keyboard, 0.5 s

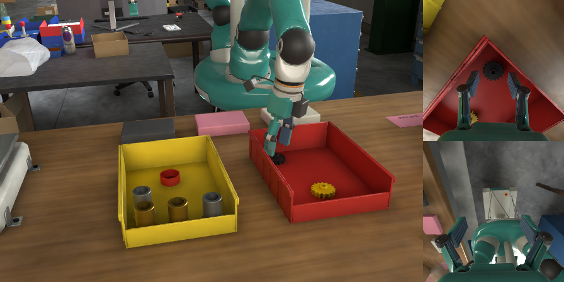R -263 218 1447, 0 100 0, -19 0 98, 96. L 136 437 889, -12 99 10, 63 0 78, 56. Camera 484, -2 43 90, 100 3 0

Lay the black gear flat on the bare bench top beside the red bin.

L> a1 f22 s1
